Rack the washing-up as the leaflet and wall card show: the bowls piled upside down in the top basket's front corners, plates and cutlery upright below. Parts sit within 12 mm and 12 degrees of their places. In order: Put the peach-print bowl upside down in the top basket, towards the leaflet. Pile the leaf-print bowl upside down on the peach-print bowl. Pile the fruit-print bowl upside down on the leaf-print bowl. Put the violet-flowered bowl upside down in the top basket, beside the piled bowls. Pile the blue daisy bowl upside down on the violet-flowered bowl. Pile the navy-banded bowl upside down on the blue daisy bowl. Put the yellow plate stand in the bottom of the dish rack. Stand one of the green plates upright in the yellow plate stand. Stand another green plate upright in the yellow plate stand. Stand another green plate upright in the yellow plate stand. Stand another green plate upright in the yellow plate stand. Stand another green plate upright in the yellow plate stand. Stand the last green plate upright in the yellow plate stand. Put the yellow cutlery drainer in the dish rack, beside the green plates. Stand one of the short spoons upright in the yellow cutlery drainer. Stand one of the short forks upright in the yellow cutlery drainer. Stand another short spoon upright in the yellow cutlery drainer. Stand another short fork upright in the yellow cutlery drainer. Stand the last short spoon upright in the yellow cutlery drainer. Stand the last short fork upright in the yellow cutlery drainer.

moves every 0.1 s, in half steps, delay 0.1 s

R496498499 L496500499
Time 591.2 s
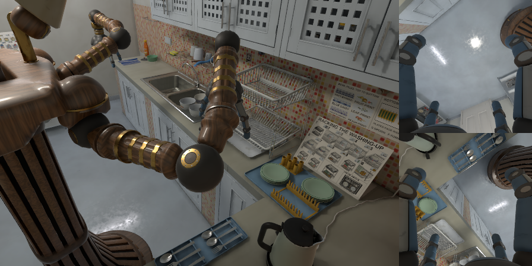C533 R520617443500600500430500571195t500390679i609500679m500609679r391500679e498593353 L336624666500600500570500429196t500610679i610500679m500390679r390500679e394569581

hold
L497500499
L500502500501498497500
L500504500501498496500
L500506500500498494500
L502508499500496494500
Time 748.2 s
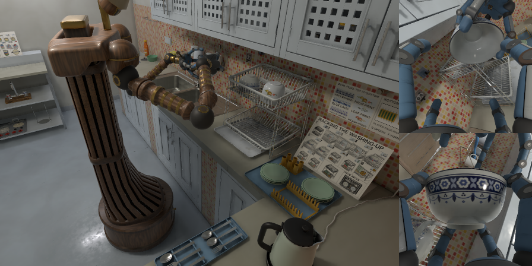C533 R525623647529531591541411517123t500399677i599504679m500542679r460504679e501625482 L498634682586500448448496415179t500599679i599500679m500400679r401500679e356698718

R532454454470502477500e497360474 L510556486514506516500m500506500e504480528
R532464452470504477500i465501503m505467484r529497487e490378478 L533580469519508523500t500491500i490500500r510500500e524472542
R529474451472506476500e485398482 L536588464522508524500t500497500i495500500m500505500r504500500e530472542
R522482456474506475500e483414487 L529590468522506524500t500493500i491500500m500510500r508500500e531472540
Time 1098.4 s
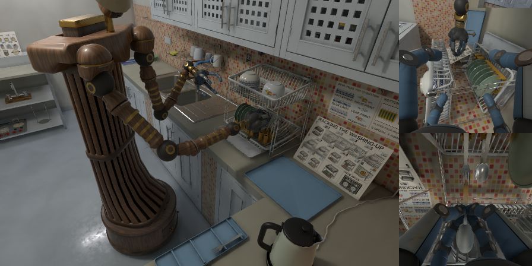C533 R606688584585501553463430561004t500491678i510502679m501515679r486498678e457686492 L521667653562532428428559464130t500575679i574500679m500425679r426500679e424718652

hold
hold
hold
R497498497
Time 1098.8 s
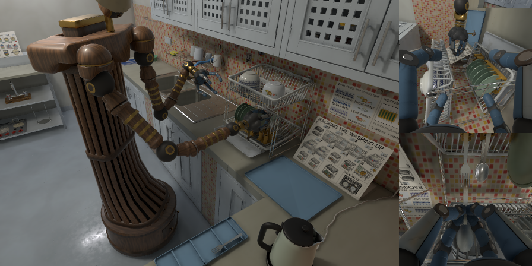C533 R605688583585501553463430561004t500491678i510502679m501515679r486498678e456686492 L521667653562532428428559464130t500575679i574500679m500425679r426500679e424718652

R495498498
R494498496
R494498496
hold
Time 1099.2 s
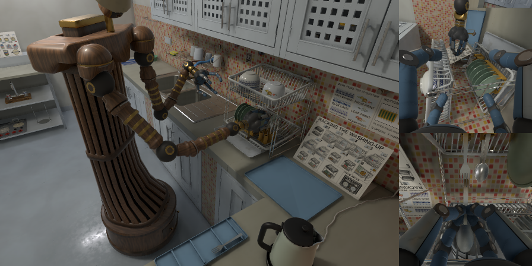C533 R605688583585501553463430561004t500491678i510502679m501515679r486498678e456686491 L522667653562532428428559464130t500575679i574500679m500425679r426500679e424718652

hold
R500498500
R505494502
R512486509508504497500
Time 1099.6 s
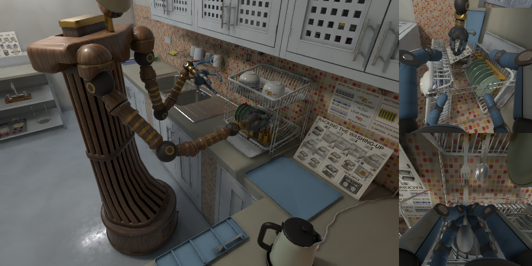C533 R606688583585501553462430561004t500491678i510502679m501515679r486498678e457685492 L521667653562532428428559464130t500575679i574500679m500425679r426500679e424718652

R517482513515508495500
R521488516512508493500
R527490516507506495500
R531492516
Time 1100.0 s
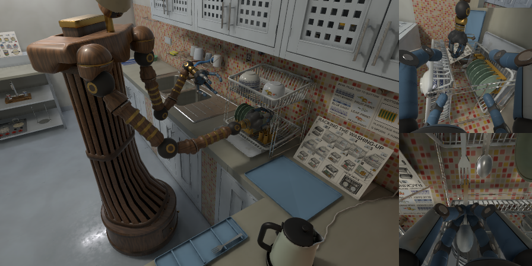C533 R611685587587494549463427557004t500491678i510502679m501515679r486498678e457689505 L521667653562532428428559464130t500575679i574500679m500425679r426500679e424718652

R532494518
R528496519
R524498519
R524498519
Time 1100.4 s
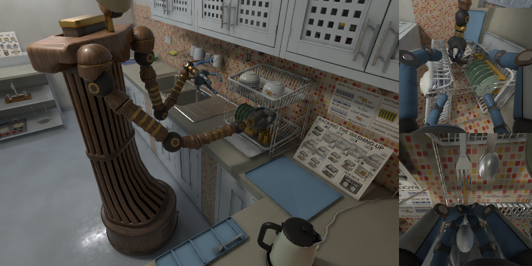C533 R619685591587493549462427556004t500491678i510502679m501515679r486498678e463684513 L522667653562532428428559464130t500575679i574500679m500425679r426500679e424718652

R523498517
R513498508
hold
hold
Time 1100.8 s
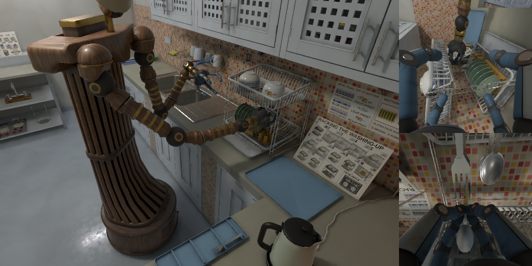C533 R622685594587493549463427557004t500491678i510502679m501515679r486498678e466681517 L522667653562532428428559464130t500575679i574500679m500425679r426500679e424718652

hold
R497496499
hold
hold
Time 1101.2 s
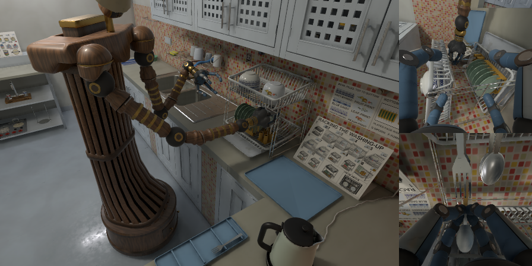C533 R622685594587493549463427557004t500491678i510502679m501515679r486498678e466681517 L521667653562532428428559464130t500575679i574500679m500425679r426500679e424718652

R497496499
hold
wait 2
R503504501495496504500
R507512502488494509500
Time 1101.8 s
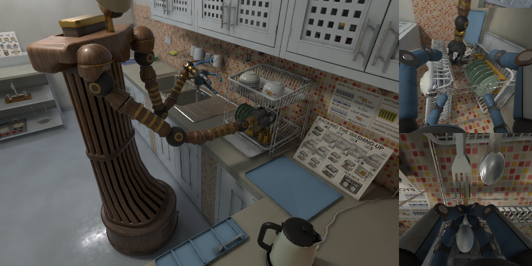C533 R623686594587495550463427557004t500491678i510502679m501515679r486498678e467680516 L521667653562532428428559464130t500575679i574500679m500425679r426500679e424718652

R505510496488496509500
R495508493493496505500
R491502493497498503500
R489498493
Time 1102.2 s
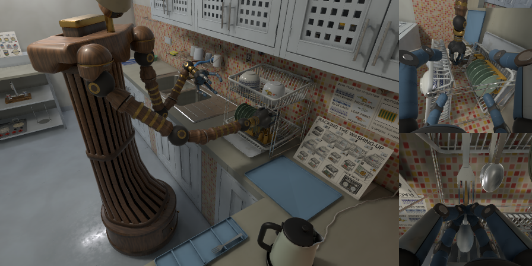C533 R623689593586502551465429561004t500491678i510502679m501515679r486498678e470676511 L522667653562532428428559464130t500575679i574500679m500425679r426500679e424718652

R485496495
R482496492
R480496492
R479498490
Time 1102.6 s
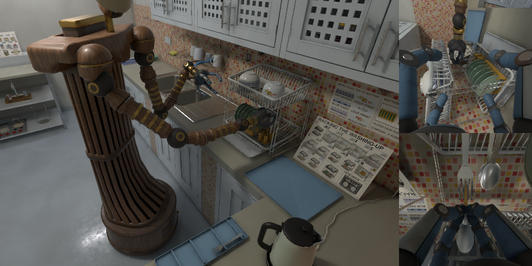C533 R620688592586502552465429561004t500491678i510502679m501515679r486498678e468678507 L521667653562532428428559464130t500575679i574500679m500425679r426500679e424718652

R479498490
R480498492
R483498494
R485498495
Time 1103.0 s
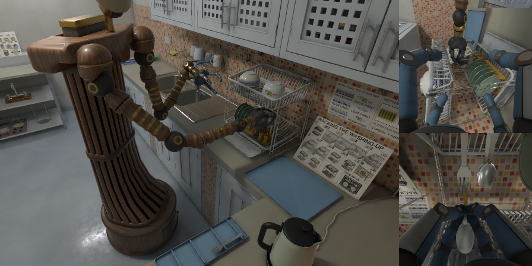C533 R616688591586502552465429561004t500491678i510502679m501515679r486498678e465680504 L521667653562532428428559464130t500575679i574500679m500425679r426500679e424718652

R489498493
R489498493
R489498493
R492498495
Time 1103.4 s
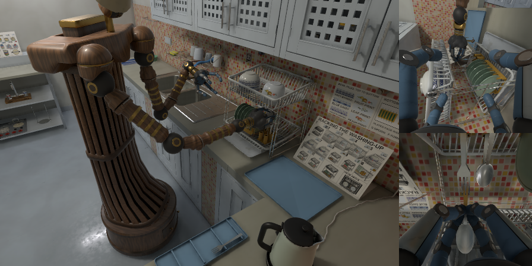C533 R614689590586502552465429561004t500491678i510502679m501515679r486498678e463682502 L522667653562532428428559464130t500575679i574500679m500425679r426500679e424718652

hold
hold
hold
hold
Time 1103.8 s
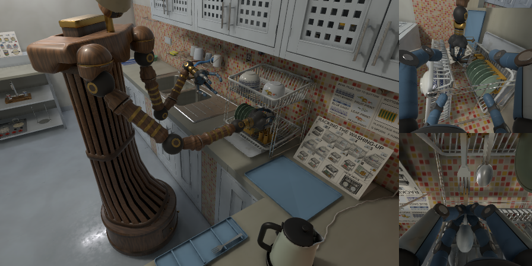C533 R614689590586502552465429561004t500491678i510502679m501515679r486498678e463682501 L522667653562532428428559464130t500575679i574500679m500425679r426500679e424718652

hold
R495496498
R492496496
hold
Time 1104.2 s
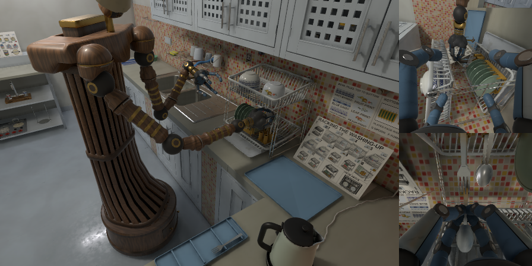C533 R614688589586502552465429561004t500491678i510502679m501515679r486498678e463682501 L522667653562532428428559464130t500575679i574500679m500425679r426500679e424718652

R496498495
hold
hold
R501498502
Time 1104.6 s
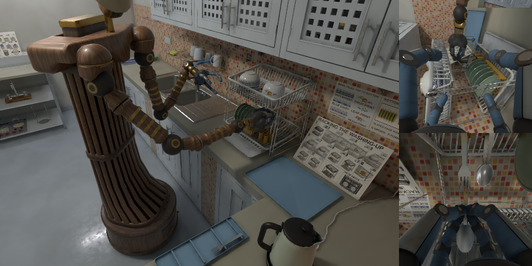C533 R614689589586502552465429561004t500491678i510502679m501515679r486498678e463682500 L522667653562532428428559464130t500575679i574500679m500425679r426500679e424718652

R505496502501500497500
R503484503505500492500
R497478499508500487500
R488484491506500487500
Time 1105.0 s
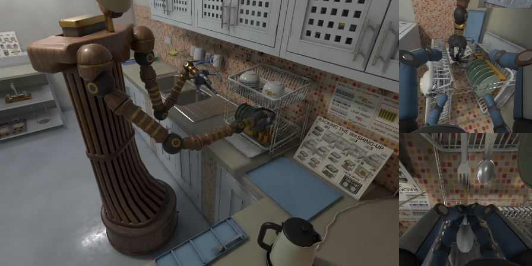C533 R615686590585496552461429558004t500491678i510502679m501515679r486498678e462684505 L522667653562532428428559464130t500575679i574500679m500425679r426500679e424718652

R479490482505500492500
R468492477
R466494476
R470500481498500501500
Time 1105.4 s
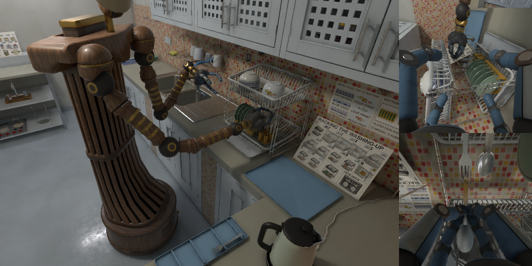C533 R609685585585492552459429557004t500491678i510502679m501515679r486498678e456689501 L521667653562532428428559464130t500575679i574500679m500425679r426500679e424718652

R476504485497500503500
R487508494495500510500
R497516499492500513500
R499512496493498509500
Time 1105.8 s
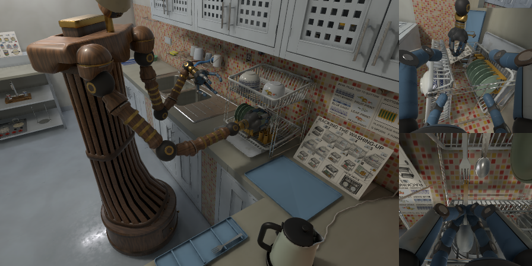C533 R607687584586500551464429560004t500491678i510502679m501515679r486498678e456687495 L521667653562532428428559464130t500575679i574500679m500425679r426500679e424718652

R494504496
R492496495
R490496495
R490498497
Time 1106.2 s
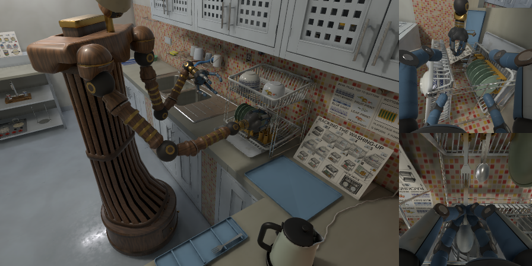C533 R605688583585502552464429561004t500491678i510502679m501515679r486498678e456686492 L521667653562532428428559464130t500575679i574500679m500425679r426500679e424718652

R492500496
R494498496
hold
R500496500
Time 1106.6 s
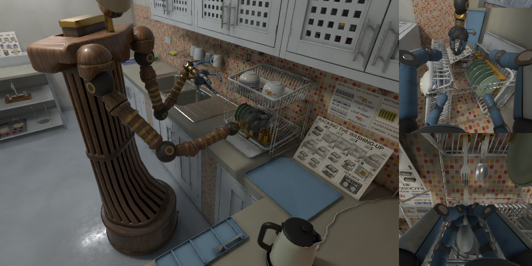C533 R605688583585502552464429561004t500491678i510502679m501515679r486498678e456686491 L522667653562532428428559464130t500575679i574500679m500425679r426500679e424718652

R501496504
R496490512504500494500
R487484522507500489500
R479486535507502489500
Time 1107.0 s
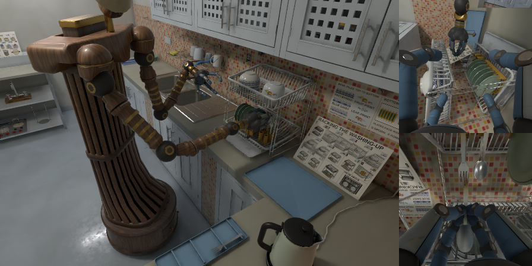C533 R604687586585497553461429559004t500491678i510502679m501515679r486498678e454689495 L522667653562532428428559464130t500575679i574500679m500425679r426500679e424718652

R478488540505502492500
R490492536504500494500
R505494526
R516500522
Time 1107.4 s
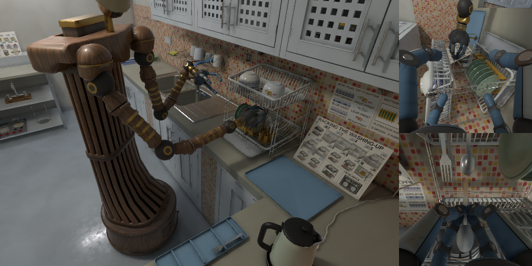C533 R603685594585493552459429557004t500491678i510502679m501515679r486498678e453693505 L521667653562532428428559464130t500575679i574500679m500425679r426500679e424718652

R522500520
R513498512
hold
hold
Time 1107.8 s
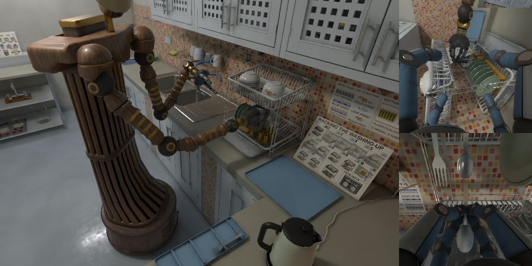C533 R606685597585492552459429557004t500491678i510502679m501515679r486498678e455691509 L522667653562532428428559464130t500575679i574500679m500425679r426500679e424718652

hold
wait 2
R497498499
hold
R500502500499500503500
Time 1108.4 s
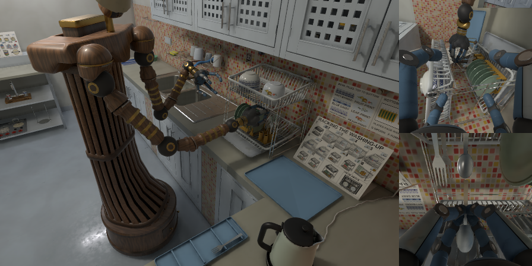C533 R606685597585492552459429557004t500491678i510502679m501515679r486498678e455691509 L522667653562532428428559464130t500575679i574500679m500425679r426500679e424718652

R505508502493502509500
R505510502491502512500
R502506499493500509500
R496502495496500506500
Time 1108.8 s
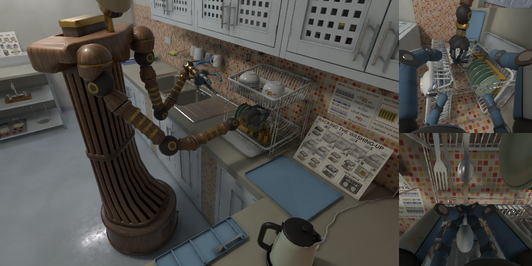C533 R608688598586500551464429560004t500491678i510502679m501515679r486498678e458688506 L522667653562532428428559464130t500575679i574500679m500425679r426500679e424718652

R492498495
R487498494
R485498493
R480500492
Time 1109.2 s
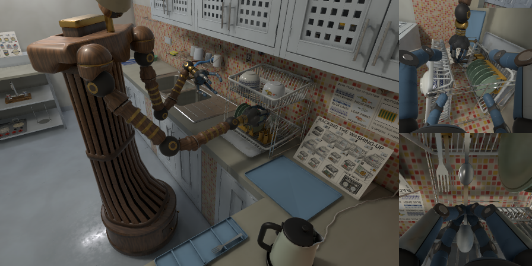C533 R606688596586502551465429561004t500491678i510502679m501515679r486498678e457688504 L521667653562532428428559464130t500575679i574500679m500425679r426500679e424718652

R480498492
R481498490
R481496494
R481498494
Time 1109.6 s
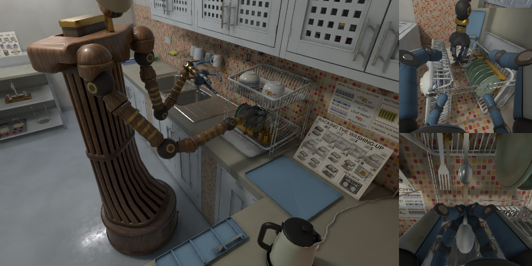C533 R602688595586502551465429561004t500491678i510502679m501515679r486498678e454690501 L521667653562532428428559464130t500575679i574500679m500425679r426500679e424718652

R485496493
R488498491
R490496491
R491496493
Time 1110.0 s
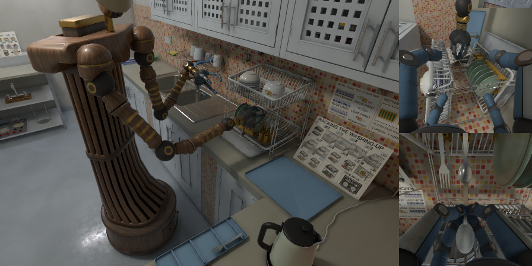C533 R600688594586502551465429561004t500491678i510502679m501515679r486498678e452691499 L521667653562532428428559464130t500575679i574500679m500425679r426500679e424718652

R494498494
R494498496
hold
R497498497
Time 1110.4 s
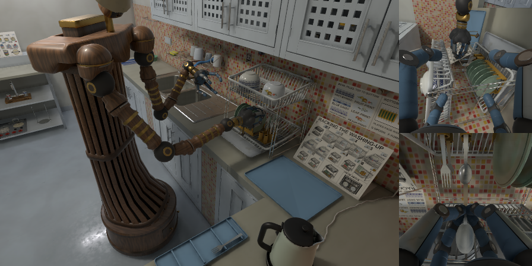C533 R599688593586502551465429561004t500491678i510502679m501515679r486498678e452692498 L522667653562532428428559464130t500575679i574500679m500425679r426500679e424718652

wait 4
R497496497
hold
hold
hold
Rt500511493i483498489m499482489r516502490
R497498499t500513492i480498487m499479487r519502488
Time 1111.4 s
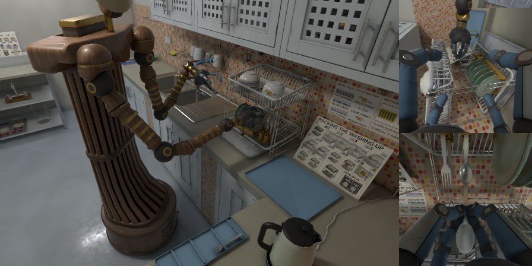C533 R599688593586502551465429561004t500491678i510502679m501514679r486498678e452692498 L522667653562532428428559464130t500575679i574500679m500425679r426500679e424718652

R503500501499500503500
R510504503498500505500i480498487
R512504504498500505500
R512504504496500506500
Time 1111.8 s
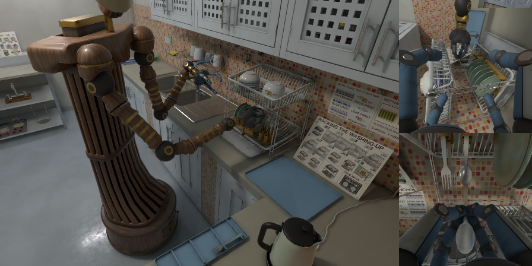C533 R601690593586505551467429562003t500491678i509502678m502514678r487497678e455689498 L522667653562532428428559464130t500575679i574500679m500425679r426500679e424718652

R513500506495500508500
R511500507495498510500
R512500509493498511500e542452487
R513500508491500512500e545448488
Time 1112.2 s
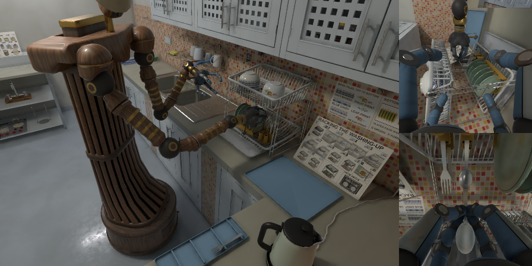C533 R604690595585513551471430565003t500491678i509502678m502514678r487497678e461682496 L521667653562532428428559464130t500575679i574500679m500425679r426500679e424718652

R510500509492500513500
R506500504493500511500
R497500497496500506500
R485500495
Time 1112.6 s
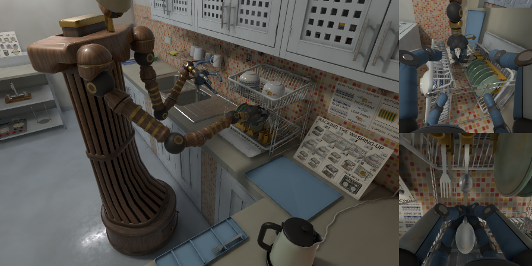C533 R606692596584521550476431568003t500491678i509502678m502514678r487497678e467675494 L522667653562532428428559464130t500575679i574500679m500425679r426500679e424718652

R483496494
R483496494
R487498494
R490500495
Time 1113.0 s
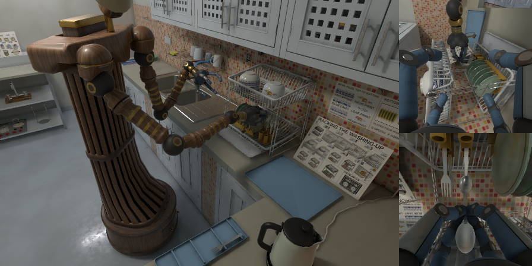C533 R603691595584522550477431568003t500491678i509502678m502514678r487497678e465676491 L521667653562532428428559464130t500575679i574500679m500425679r426500679e424718652

R490500497
R490498495
R492498495
R494498494
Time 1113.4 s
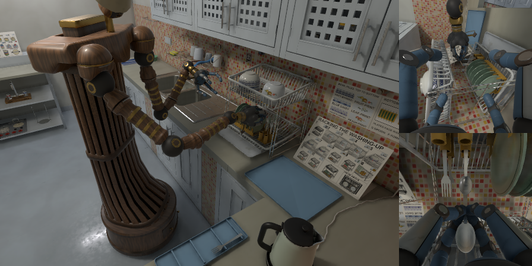C533 R602692595584522550477431568003t500491678i509502678m502514678r487497678e464677490 L521667653562532428428559464130t500575679i574500679m500425679r426500679e424718652

R494498496
hold
hold
R497496499
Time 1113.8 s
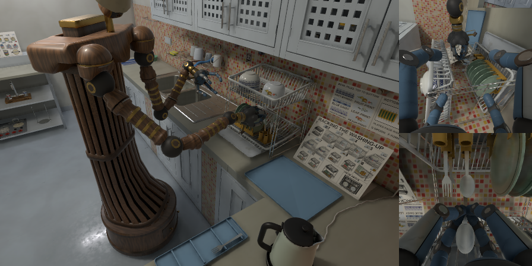C533 R601692594584522550477431568003t500491678i509502678m502514678r487497678e463677490 L522667653562532428428559464130t500575679i574500679m500425679r426500679e424718652

hold
hold
hold
R495492498505500492500
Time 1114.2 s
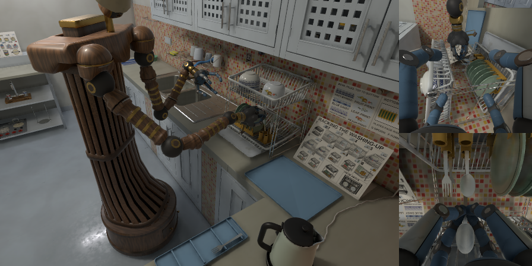C533 R601692594584522550477431568003t500491678i509502678m502514678r487497678e464677490 L522667653562532428428559464130t500575679i574500679m500425679r426500679e424718652

R495486498511500483500
R488488496514500480500
R481490490513500478500
R472494482512500481500
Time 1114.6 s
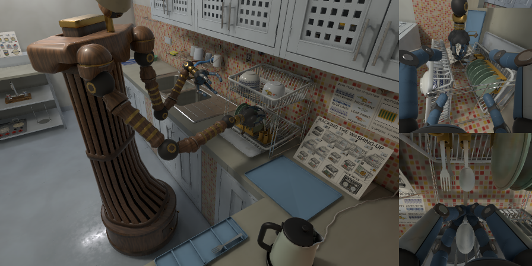C533 R599689594585506552467429562003t500491678i509502678m502514678r487497678e455688495 L521667653562532428428559464130t500575679i574500679m500425679r426500679e424718652

R464496477510502486500
R455494470505502492500
R447494466
R447496464
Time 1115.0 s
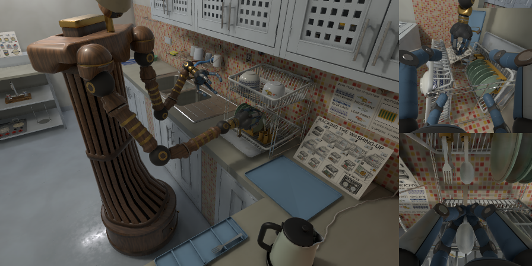C533 R590688588586498551463429560003t500491678i509502678m502514678r487497678e443697493 L521667653562532428428559464130t500575679i574500679m500425679r426500679e424718652

R452502468499498503500
R472510481493498511500
R491520493490500519500
R501524502485500523500
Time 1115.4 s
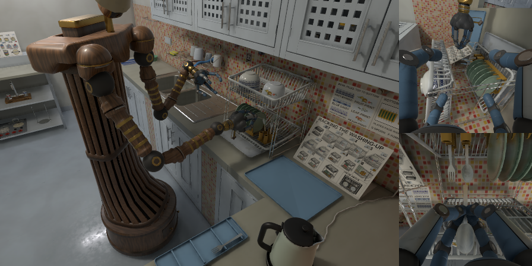C533 R584691583586507551468429563003t500491678i509502678m502514678r487497678e441695483 L521667653562532428428559464130t500575679i574500679m500425679r426500679e424718652

R504524505484498525500
R506524504484498525500
R508524505484500525500
R512522509485500523500
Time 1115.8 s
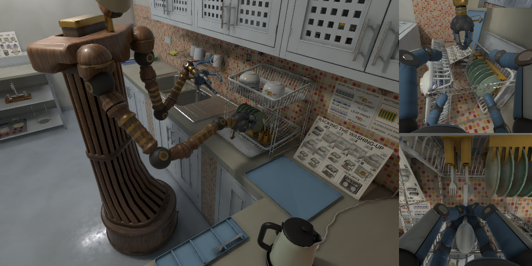C533 R586698584582528549481432571003t500491678i509502678m502514678r487497678e453682477 L522667653562532428428559464130t500575679i574500679m500425679r426500679e424718652

R512520509487498522500e564426494
R512520510487498522500e563424498
R512516509486500520500
R506508504490500514500
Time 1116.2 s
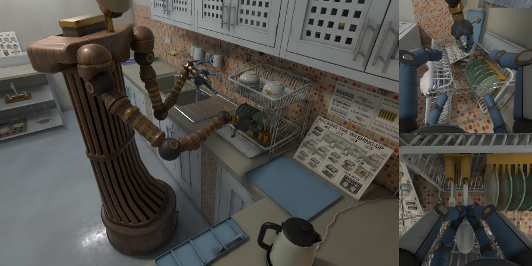C533 R589703587576546546491437577003t500491678i509502678m502514678r487497678e465668477 L522667653562532428428559464130t500575679i574500679m500425679r426500679e424718652

hold
hold
hold
hold
